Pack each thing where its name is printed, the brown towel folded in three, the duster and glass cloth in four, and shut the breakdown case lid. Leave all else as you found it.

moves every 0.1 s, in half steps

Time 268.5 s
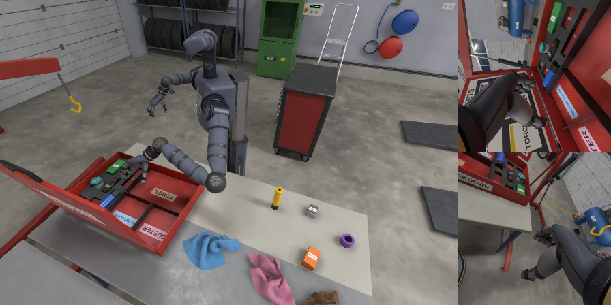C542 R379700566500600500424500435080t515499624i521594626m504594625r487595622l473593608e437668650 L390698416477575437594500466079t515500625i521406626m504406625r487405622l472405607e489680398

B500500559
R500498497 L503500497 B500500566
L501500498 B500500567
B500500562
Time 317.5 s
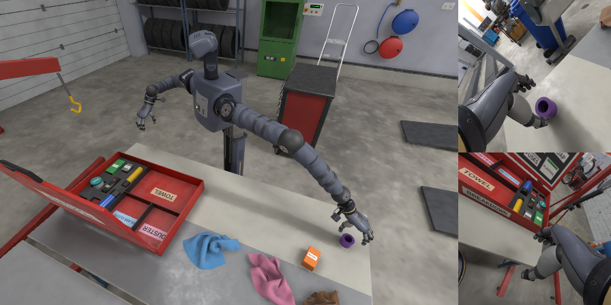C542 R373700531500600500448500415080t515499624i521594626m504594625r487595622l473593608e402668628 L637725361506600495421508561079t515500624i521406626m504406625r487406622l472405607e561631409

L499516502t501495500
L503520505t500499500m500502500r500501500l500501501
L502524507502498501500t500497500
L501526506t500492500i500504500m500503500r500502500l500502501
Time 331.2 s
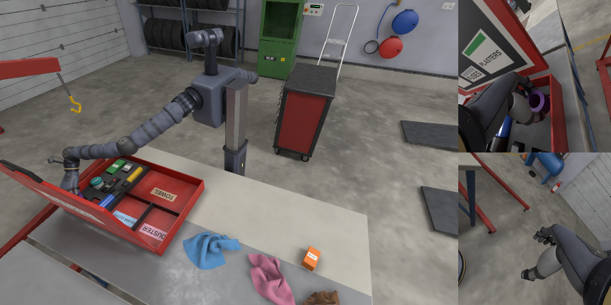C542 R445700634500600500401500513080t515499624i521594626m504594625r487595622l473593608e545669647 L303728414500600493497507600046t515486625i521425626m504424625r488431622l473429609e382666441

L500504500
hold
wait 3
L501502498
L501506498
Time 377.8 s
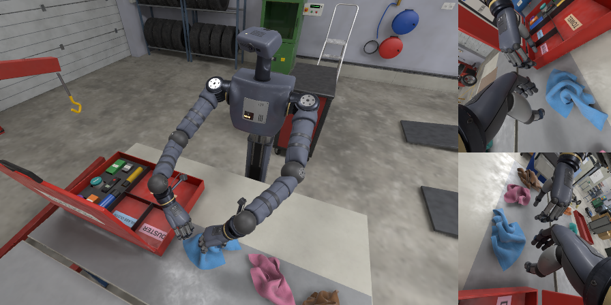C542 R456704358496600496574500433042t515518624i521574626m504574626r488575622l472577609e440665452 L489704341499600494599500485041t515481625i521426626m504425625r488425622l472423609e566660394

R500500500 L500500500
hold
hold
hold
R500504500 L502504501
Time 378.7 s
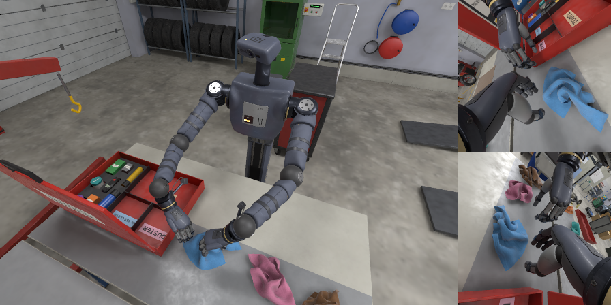C542 R456710358496600496574500433040t515519624i521574626m504574626r488575622l472577609e440670451 L489710341499600495599500485041t515481625i521426626m504425625r488425622l472423609e566666394

R502550501e502546501 L500552500e499544502
R500544500e500542500 L500542500e500542500
R500542500e500542500 L500540500e500542500
R500542500e500542500 L500540500e500542500
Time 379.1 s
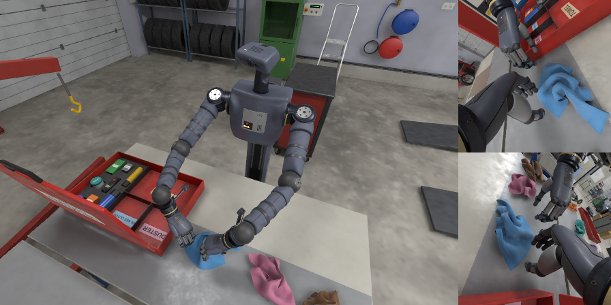C542 R456720358496600496574500433040t515519624i521574626m504574626r488575622l472577609e440680451 L489720341499600495599500485041t515481625i521426626m504425625r488425622l472423609e565675394

R500542500e500544500 L500542500e500542500
R500542500e500544500 L500542500e500542500
R502540501e500542500 L502540501e500542500
R502538501e500540500 L502538501e500540500
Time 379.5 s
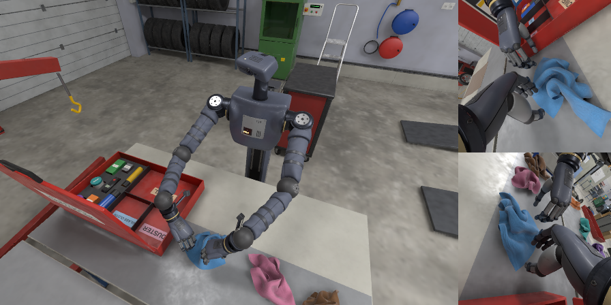C542 R456730358497600496574500433040t515519624i521574626m504574626r488575622l472577609e440689451 L489730341499600495599500485041t515481625i521426626m504425625r488425622l472423609e565685394

R500536500e500538500 L500538500e500538500
R500532500e498536499 L500532500e501536498
R500518500e497528500 L500518500e503528497
hold
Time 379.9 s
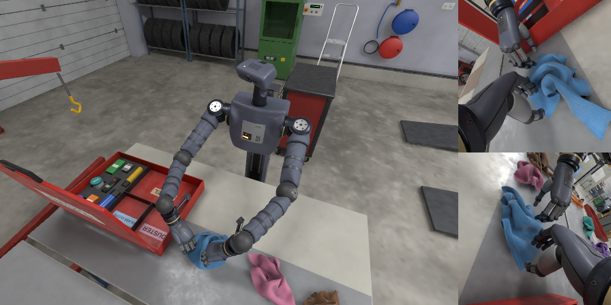C542 R456736358497600496574500433040t515519624i521574626m504574626r488575622l472577609e440697451 L489736341499600495599500485041t515481625i521426626m504425625r488425622l472423609e566692394

hold
hold
hold
hold
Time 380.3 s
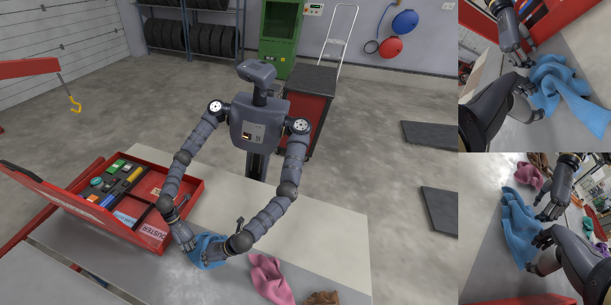C542 R456736358496600496574500433040t515519624i521574626m504574626r488575622l472577609e440697451 L489736341499600495599500485041t515481625i521426626m504425625r488425622l472423609e566692394

L500502500
L500504500502500501500
L500508500
L500510500502500501500
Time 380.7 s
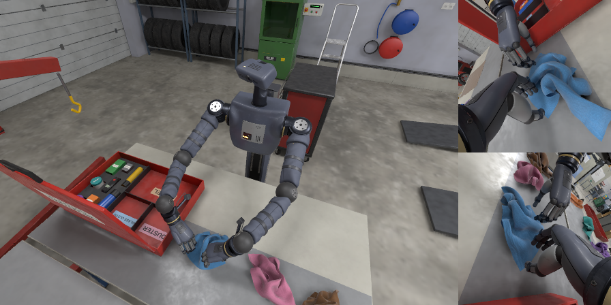C542 R456736358496600496574500433040t515519624i521574626m504574626r488575622l472577609e440697451 L489737341499600495599501485041t515481625i521426626m504425625r488425622l472423609e565692394

L500512500503500500500
L498512499503500500500
L498510499502500501500
L500510500502500501500
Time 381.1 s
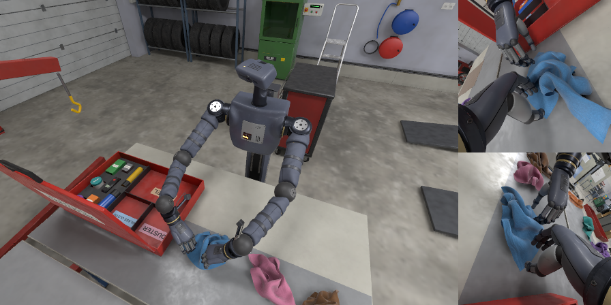C542 R456736358497600496574500433040t515519624i521574626m504574626r488575622l472577609e440697451 L488740341498600497599501485041t515481625i521426626m504425625r488425622l472423609e564692395

L500508500502500501500
L500506500
L500504500
L500506500
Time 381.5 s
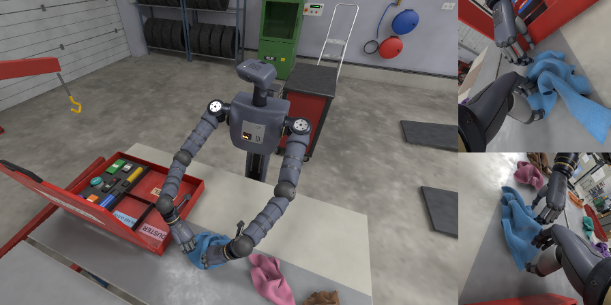C542 R456736358497600496574500433040t515519624i521574626m504574626r488575622l472577609e440697451 L488741341498600498599502485041t515481625i521426626m504425625r488425622l472423609e564692395

L500504500
L500504500
L502504501
L502506501
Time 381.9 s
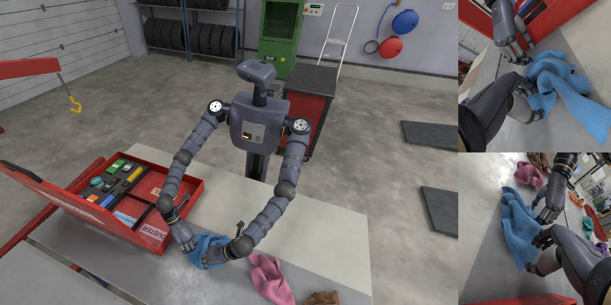C542 R456736358496600496574500433040t515519624i521574626m504574626r488575622l472577609e440697451 L488742341498600498599502485041t515481624i521426626m504425625r488425622l472423609e563692395

L500508500
L500500500
Lt500499500
hold
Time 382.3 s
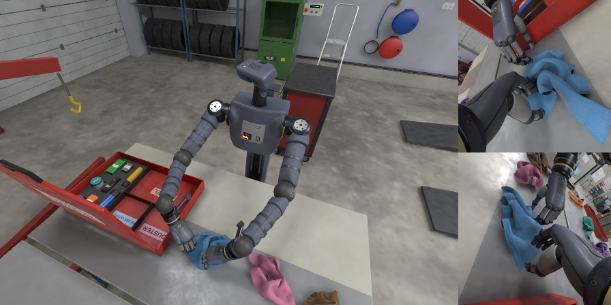C542 R456736358497600496574500433040t515519624i521574626m504574626r488575622l472577609e440697451 L488742341498600498599501485041t515481624i521426626m504425625r488425622l472423609e563692395

hold
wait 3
L500502500
L500504500
Lt499500500
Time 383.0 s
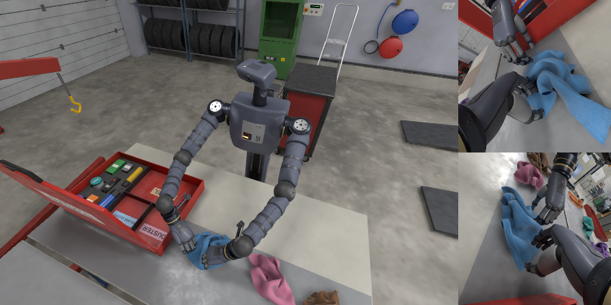C542 R456736358496600496574500433040t515519624i521574626m504574626r488575622l472577609e440697451 L488742341498600498599502485040t515481624i521426626m504425625r488425622l472423609e563692395

L500506500
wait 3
Lt500498500i500502500m500503500r500503500l501503500
Lt501490498i500506499r500506500l501506500
Lt502479495i500511498m500505499r500506500l500506500
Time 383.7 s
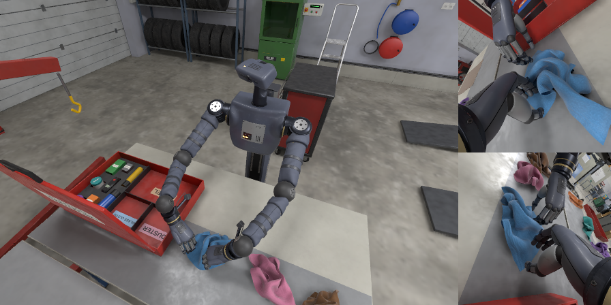C542 R456736358496600496574500433040t515519624i521574626m504574626r488575622l472577609e440697451 L488742341498600498599501485032t515476623i521430625m504428625r488429622l473427609e563692395

Lt502473492i500514496m500507498r500505500l500505500
Lt502479493i500512497m500507498r500504500l500504500
L500502500t500491498r500505500l500505500
L500502500t499502503i500502501m500502501r500505500l500505500
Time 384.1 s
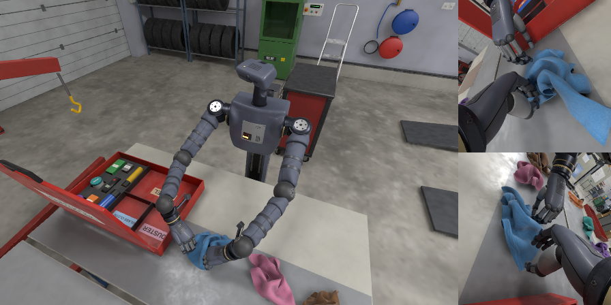C542 R456736358497600496574500433040t515519624i521574626m504574626r488575622l472577609e440697451 L488742341498600498599502485002t517455618i521440623m504435623r488435622l472433609e563693395

L500504500t499506503i500500501r500504500l500504500
Lt499507503r500504500l500504500
Lt499506502i500499501m500501501r500504500l500504500
Lt500505502i500498501m500500501
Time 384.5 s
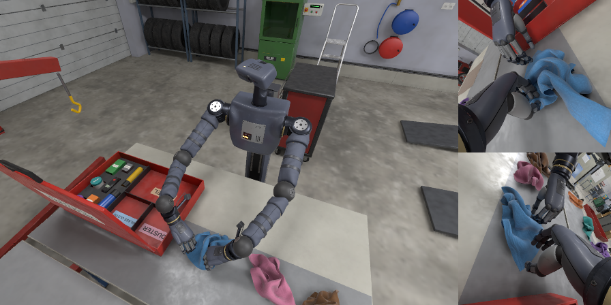C542 R456736358496600496574500433040t515519624i521574626m504574626r488575622l472577609e440697451 L488742341497600498599502485008t515462622i521441623m504436624r488440622l472438609e563692395

Lt500505502i500497502r500499500l500499500
L503508500t500507502i500494502m500498501r500495500l500495500
Lt500509502i500493502m500497501r500493500l500493500
L502508501t499509501i500492501r500494500l500494500
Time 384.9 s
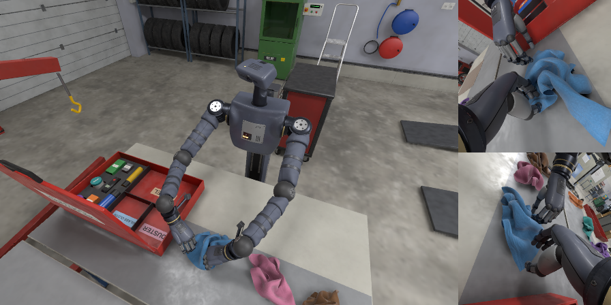C542 R456736358496600496574500433040t515519624i521574626m504574626r488575622l472577609e440697451 L488742341497600497599502485016t515467623i521438625m504434625r488435622l472433609e563692395

Lt500509501i500493501m500498500
L503508500t500508501i500494501m500499500
Li500495501
Lt500502501i500499500m500502500r500503500l500502500
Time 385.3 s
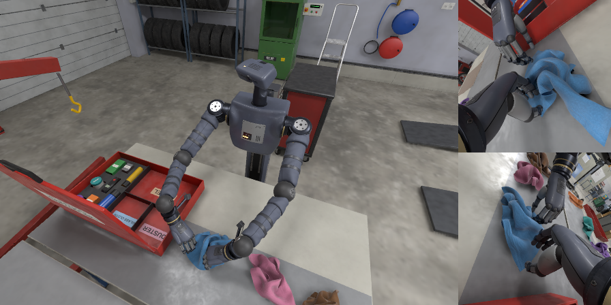C542 R456736358496600496574500433040t515519624i521574626m504574626r488575622l472577609e440697451 L488742341498600498599502485025t515473624i521433625m504433625r488433622l472431609e563692395

Lt501491498i500505499m500502499r500506500l500506500
Lt502477493i500512497m500506498
L500506500t504466486i500518494m500508497
Lm500508497r500502500
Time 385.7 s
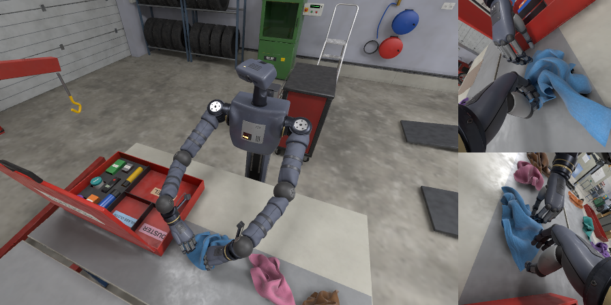C542 R456736358497600496574500433040t515519624i521574626m504574626r488575622l472577609e440697451 L488742341498600498599502485000t516455619i521442623m504440623r488438622l472437609e563693395

L500504500t502482492i499512496m500506499r500503500l500502500
Lm500505499l500503500
Lt502482491i499514495m500506498r500503500l500503500
Lt503481490i499516494m501507498r500503500l500504500
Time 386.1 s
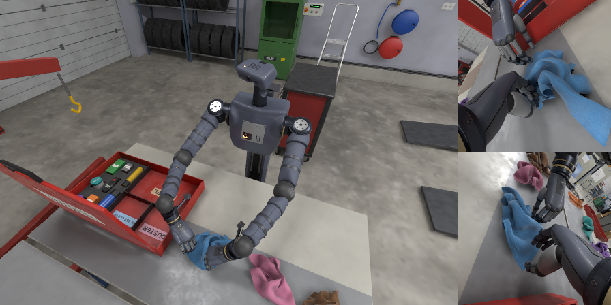C542 R456736358496600496574500433040t515519624i521574626m504574626r488575622l472577609e440697451 L488742341498600498599502485000t516454620i521441624m504442623r488442622l472440609e563692395

Lt503480490r500503500
Li499517494
Lt503479489m500507497r500502500l501502500
Li500518493m500508497
Lt503478488r500502500l500502500
Li500518493
L502506501t503477488i499519493m500508497
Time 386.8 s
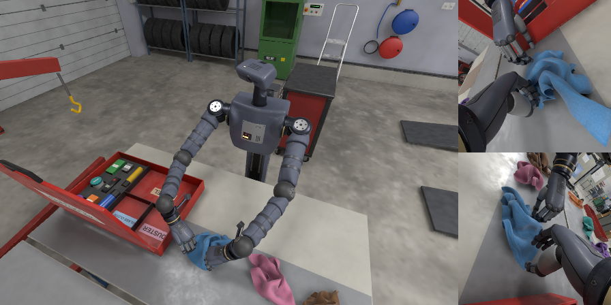C542 R456736358496600496574500433040t515519624i521574626m504574626r488575622l472577609e440697451 L488742341497600498599502485000t517454620i522442625m504443624r488446622l472444609e563692395

hold
Lm500509496r500501500l500501500
Lt503475487i499520492m501509496r500502500l500502500
hold
R500504497500498500500 Lm501509496
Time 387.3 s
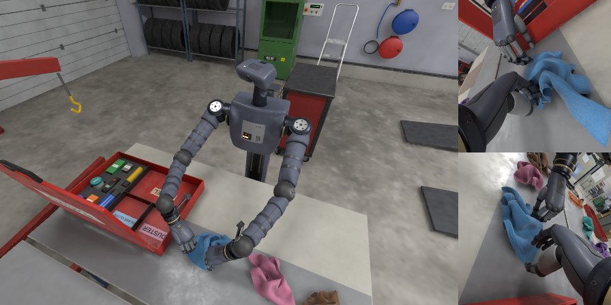C542 R456736358496600496574500433040t515519624i521574626m504574626r488575622l472577609e440697451 L488742341498600498599502485000t516452620i528446624m504444625r488448622l472446609e563692395

R500506497501494498500 Li492515493m501510496r500501500l501501500
R500508497501492498500 Li491514494r500501500
R498508496500490497500 Ll500501500
R499510494500490497500 Li496517492r500501500
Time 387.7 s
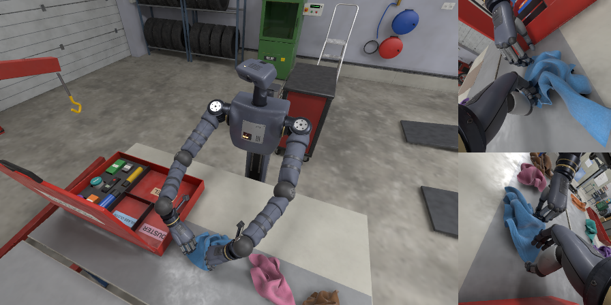C542 R456737357498600496578499437040t515519624i521574626m504574626r488575622l472577609e441696450 L488742341498600498599502485000t514450620i523446625m504444625r488449622l473447609e563693395

R499510494501490498500 Lt506478488i497518492l500501500
R501512496501490498500
R498510496501490498500
R497508497 Lt507477487m501511495r500501500
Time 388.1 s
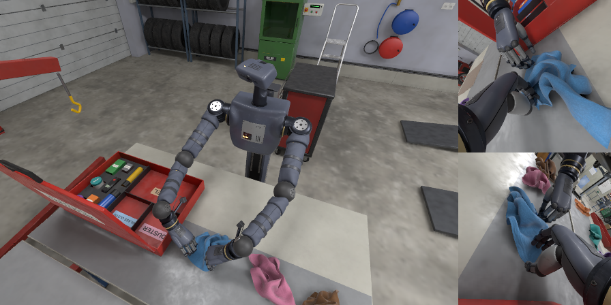C542 R456739357499600497582499443040t515519624i521574626m504574626r488575622l472577609e444694446 L488742341498600498599502485000t512450620i518445625m504444625r488450622l472448609e563693395

R500506497500496500500 Li501519491
R500508497
R500506497 Ll500501500
R500504500
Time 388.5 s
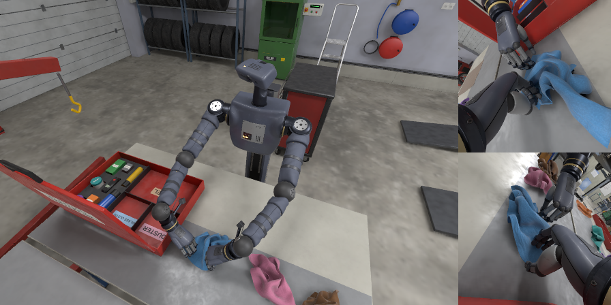C542 R456741356500600497583499445040t515519624i521574626m504574626r488575622l472577609e445693446 L488742341497600497599502485000t514450620i525446625m504443626r488450622l472448609e563692395

R500504500 Li494517492
R498506499
R498506499
R500504500 Li492514493
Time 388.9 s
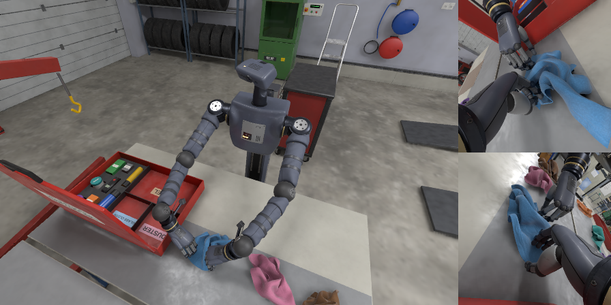C542 R456742356500600497583499445040t515519624i521574626m504574626r488575622l472577609e445694446 L488742341497600497599502485000t514450620i528449624m504443626r488450622l472449609e563693395

R500506500
hold
R498508499
R498510499
R500502500 L498502499500500500500
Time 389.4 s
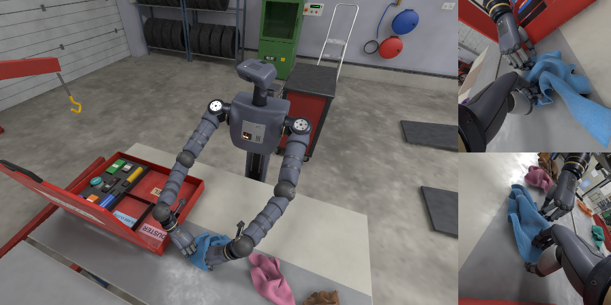C542 R456742356499600497583499445040t515519624i521574626m504574625r488575622l472577609e445693445 L488742341497600497599502485000t514450620i528449624m504443626r488450622l472449609e563693395

hold
R498502499
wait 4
R500504500
R500506500
hold
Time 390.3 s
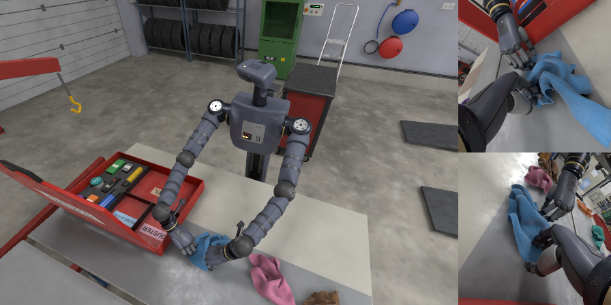C542 R456742356500600497583499445040t515519624i521574626m504574625r488575622l472577609e445694446 L488742341497600497599502485000t514450620i528449624m504443626r488450622l472449609e563693395

R500508500
hold
Ri501501500
hold
Rt500501500i500499500m500499500r500496500l500495500
R500510500t501512498i500493499m500496499r500493500l500493500
Rt501522495i499488497m500494498
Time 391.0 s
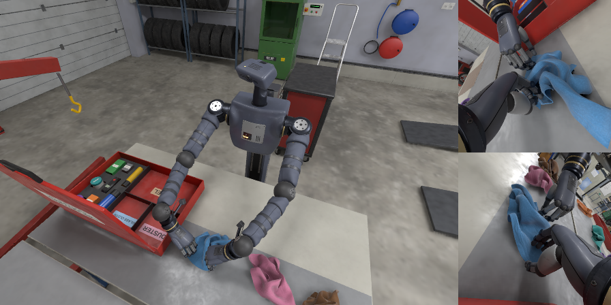C542 R456742356499600497583499445032t515523624i521570625m504572625r488570622l472572609e445694445 L488742341497600497599502485000t514450620i528449624m504443626r488450622l472449609e563693395

Rt502527493i499486497m500493498r500496500l500496500
Rt502524492i499486497m500492498r500496500l500496500
Rt501512496i500491498m500494499r500495500l500495500 L501502498
R497506500t500500501i500497500m500496500r500494500l500494500
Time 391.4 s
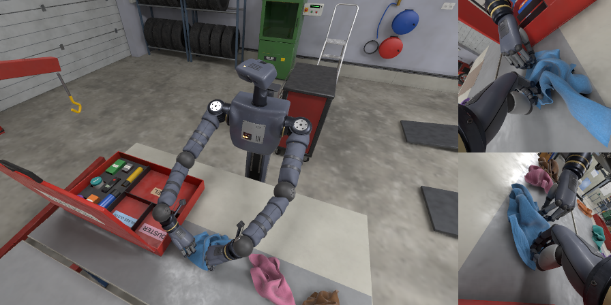C542 R456743356500600497583498445000t517547617i520558622m504563623r488564622l472566609e445694445 L488742341497600497599502485000t514449620i528449624m504443626r488450622l472449609e563693395

Rt498477507i501513503m500506502r500505500l500505500
R499508502i501515504m500507503
R500502500500500500500i501517503m500507502r500506500
Rt499487503i501514503m500505502 L498500499
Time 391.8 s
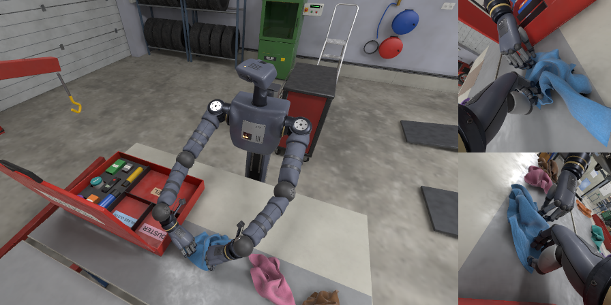C542 R456742356500600496583498445023t515530623i521569625m504569625r487570622l472572609e445694446 L488742341497600497599502485000t514449620i528449624m504443626r488450622l472449609e563693395

Rt500489502i501511501
R500506500t500489502i501509501m500501500
Rt500489502i500506501
Ri500497500
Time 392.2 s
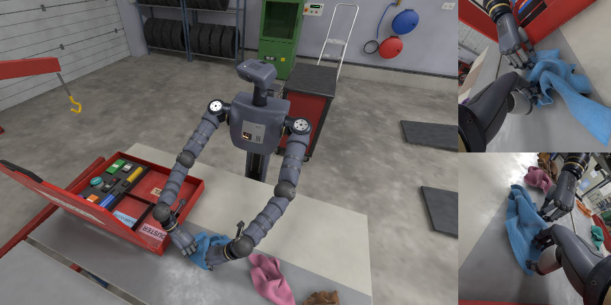C542 R456742356500600496583498445035t515524624i522577626m504570625r487570622l472572609e445694445 L488742341497600497599502485000t514449620i528449624m504443626r488450622l472449609e563693395

Rt500493501i499493499m500499500
Ri499493499
hold
Rt500496501i500498500
hold
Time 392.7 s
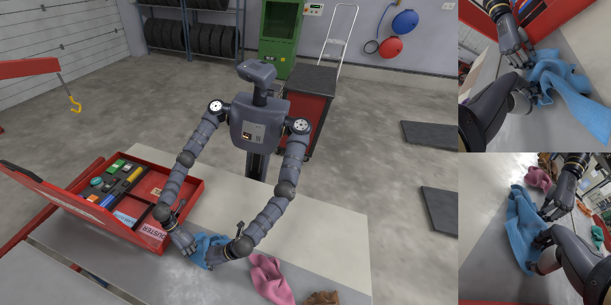C542 R456742356500600496583498445033t515522625i521569625m504569625r487570622l472572609e445694445 L488742341497600497599502485000t514449620i528449624m504443626r488450622l472449609e563693395

Rt500497500
Rt500499500i500499500m500499500r500499500l500499500
R497510500t501505499i500498500r500494500l500493500
Rt501512498i500495499m500497499
Rt501518496i500492498m500496499
